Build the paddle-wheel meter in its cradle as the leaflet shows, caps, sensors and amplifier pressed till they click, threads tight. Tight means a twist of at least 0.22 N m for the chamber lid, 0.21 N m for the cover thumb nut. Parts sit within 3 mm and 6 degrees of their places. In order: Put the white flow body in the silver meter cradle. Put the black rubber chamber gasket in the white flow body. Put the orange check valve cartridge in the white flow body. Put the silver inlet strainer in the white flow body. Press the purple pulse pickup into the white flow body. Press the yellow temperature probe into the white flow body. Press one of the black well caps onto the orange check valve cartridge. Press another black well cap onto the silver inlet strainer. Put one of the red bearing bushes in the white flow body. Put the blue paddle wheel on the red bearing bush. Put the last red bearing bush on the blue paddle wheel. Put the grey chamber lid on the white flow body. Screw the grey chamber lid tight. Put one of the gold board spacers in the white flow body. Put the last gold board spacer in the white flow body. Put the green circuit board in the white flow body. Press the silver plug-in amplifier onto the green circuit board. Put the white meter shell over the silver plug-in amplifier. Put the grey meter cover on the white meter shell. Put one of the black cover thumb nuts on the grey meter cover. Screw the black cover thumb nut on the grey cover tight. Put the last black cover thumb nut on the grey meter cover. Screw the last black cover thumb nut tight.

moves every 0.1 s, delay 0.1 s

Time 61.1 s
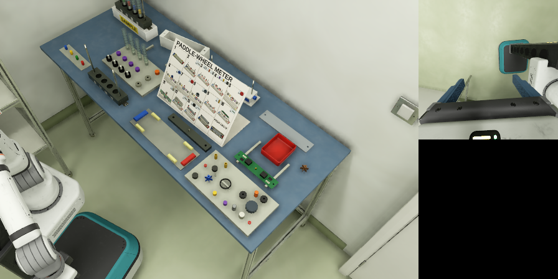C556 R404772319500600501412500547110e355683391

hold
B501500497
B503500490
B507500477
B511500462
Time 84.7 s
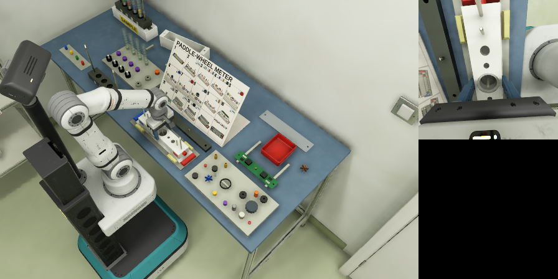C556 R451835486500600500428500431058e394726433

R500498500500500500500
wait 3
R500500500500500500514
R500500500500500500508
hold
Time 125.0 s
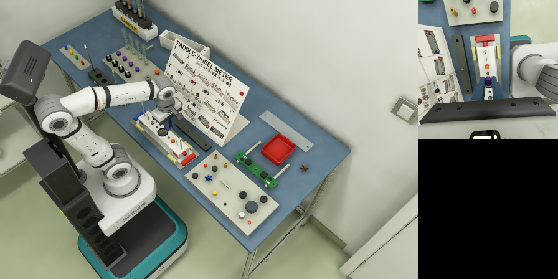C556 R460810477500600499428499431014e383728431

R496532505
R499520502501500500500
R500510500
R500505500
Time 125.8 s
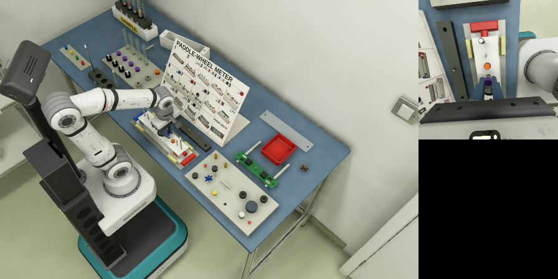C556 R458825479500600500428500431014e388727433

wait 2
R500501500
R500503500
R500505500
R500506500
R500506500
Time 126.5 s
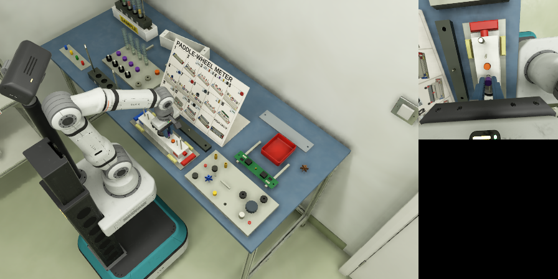C556 R458826479500600500428500431014e389726433

R500506500
R500506500
R500506500
R500506500
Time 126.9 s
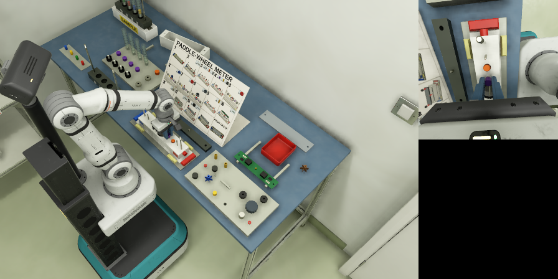C556 R458828479500600500428500431014e390726434

R500505500
R500503500
hold
hold
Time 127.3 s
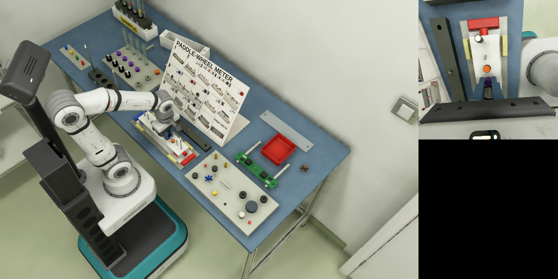C556 R458830479500600500428500431014e391726434

R501500500
R501499500
R501498500
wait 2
R500499500500500500515
R500500500500500500508
hold
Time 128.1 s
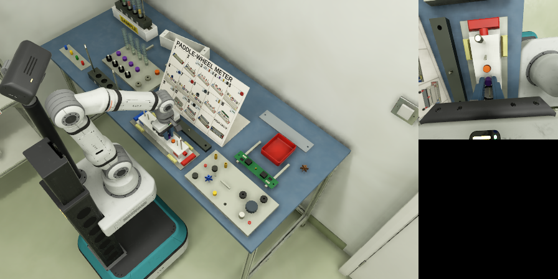C556 R458830479500600500428500431020e391726434

hold
hold
hold
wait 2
R500492500
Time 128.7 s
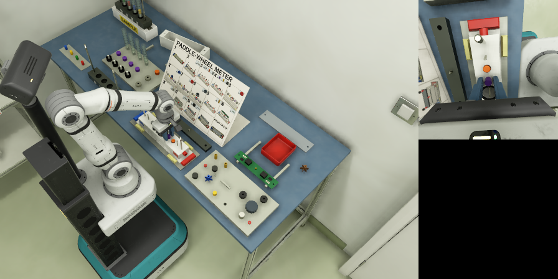C556 R458830479500600500428500431022e391726434

R500483500
R501469498
R504459494
R510454486
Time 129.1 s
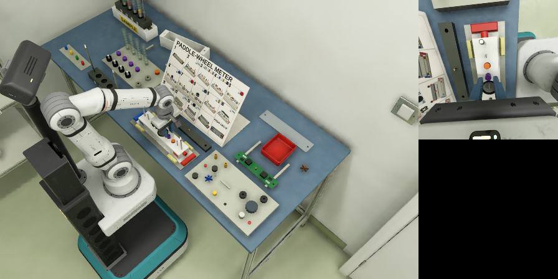C556 R458821479500600500428500431022e387727432

R516456478500500500506
R524466469
R529477462
R533489458
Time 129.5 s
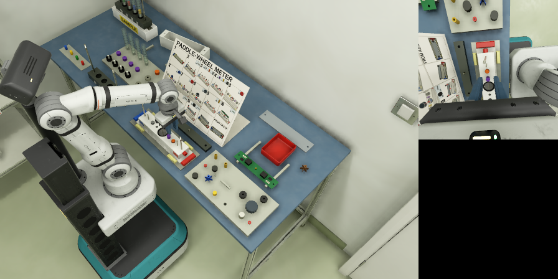C556 R466805469500600501428501431028e381728434

R534498456
R534506455
R534512456
R534516457
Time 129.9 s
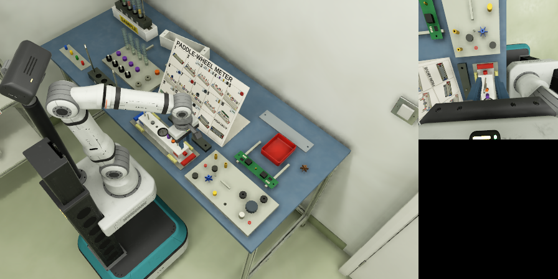C556 R480804452500600501428501431028e388726443

R533519457
R532522458
R532525459
R531529460
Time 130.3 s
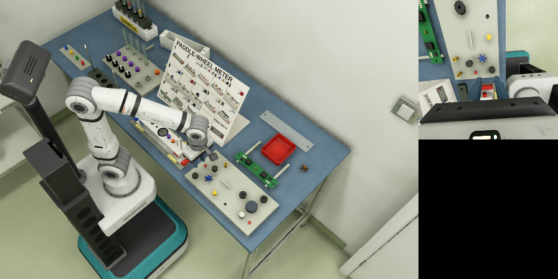C556 R493812435500600501428501431028e404724446

R529530462
R525530468
R520528475
R513522484
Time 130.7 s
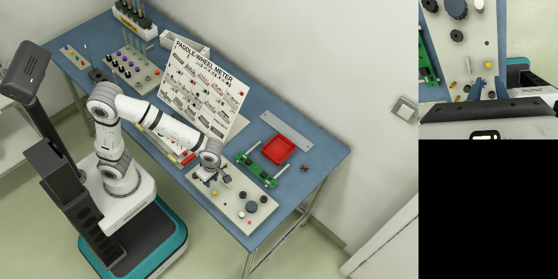C556 R504824421500600501428501431028e421725442

R506515491
R502509497
R501505499499500500500
R501502500
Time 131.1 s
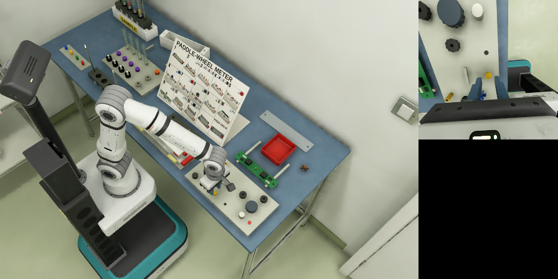C556 R507829417500600501428500431028e428726439

hold
hold
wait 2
R500505500
R500511499
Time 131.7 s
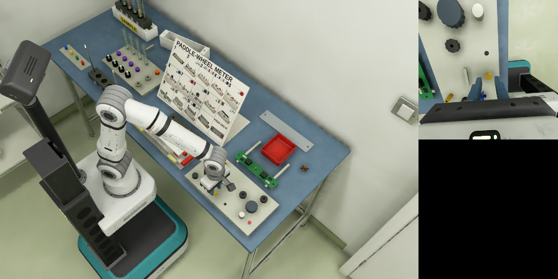C556 R507830417500600500428500431028e428726439

R500515499
R500516500
R499512500
R500506500
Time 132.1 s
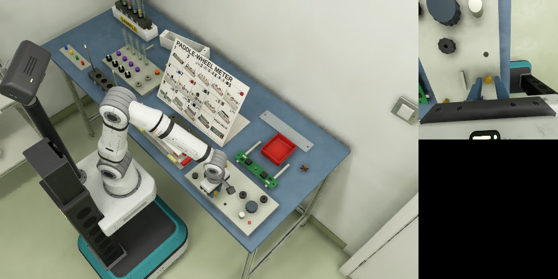C556 R507836417500600500428500431028e431727438

R500502500
hold
hold
R499500500500500500480
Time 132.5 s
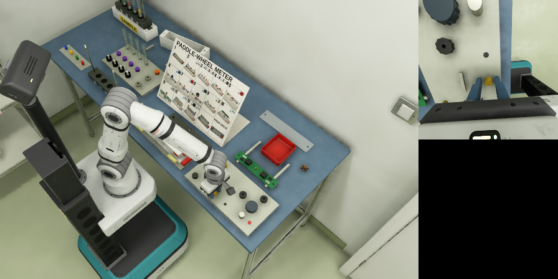C556 R507837417500600500428500431028e432727438

hold
R500500500
hold
hold
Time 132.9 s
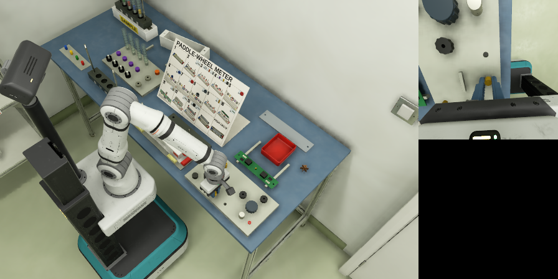C556 R507837417500600500428500431015e432727438

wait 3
R500494500
R500487500
R499481500
R499477501
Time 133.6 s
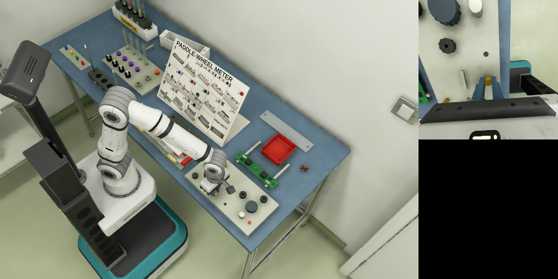C556 R507834417500600500428500431014e431727438

R496469505
R492460511
R484457519
R478460526
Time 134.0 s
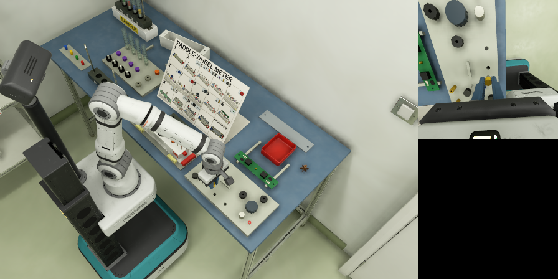C556 R505820420500600500428500431014e423725441

R473465532
R471470536
R469476539
R467481541
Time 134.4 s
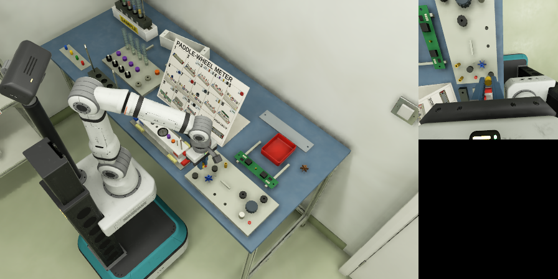C556 R494806434500600499428500431014e406724445

R466486542
R466489543
R466492543
R465495543
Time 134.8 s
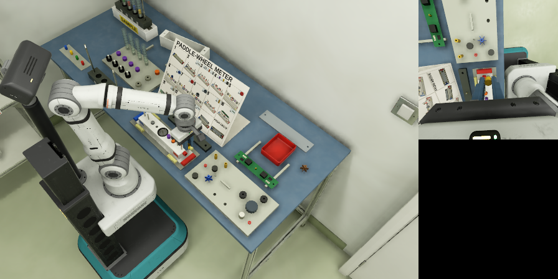C556 R480800451500600499428500431014e390725444

R465499543
R465502544
R465506544
R465510544
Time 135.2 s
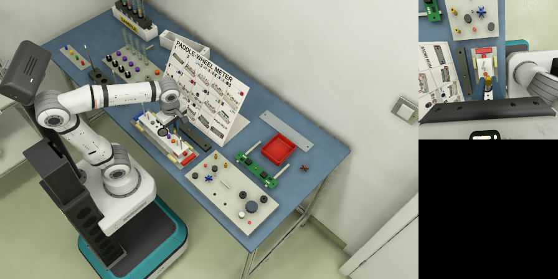C556 R465800468500600499428500431014e380728436

R467515542
R468520541
R470529538
R474535534
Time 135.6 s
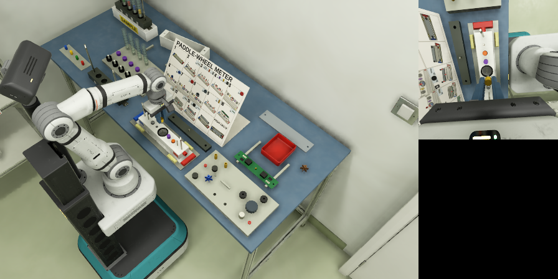C556 R451806485500600499428499431014e383729425

R482538524
R488536515501500500500
R494528508
R498518503501500500500
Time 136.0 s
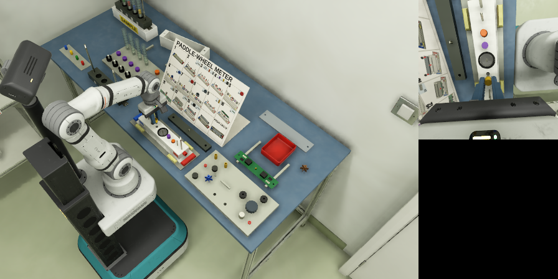C556 R444821493500600499428500431014e391727425

R500509501
R500505500
hold
hold
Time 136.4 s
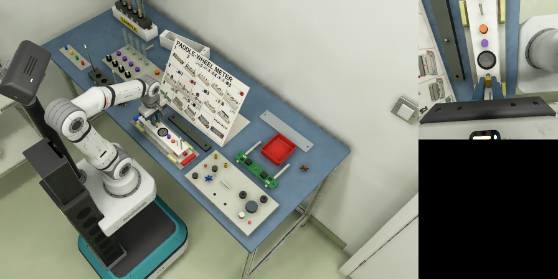C556 R444825494500600500428500431014e393727427

R500500500
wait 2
R500501500
R500503500
R501505499
R501506499
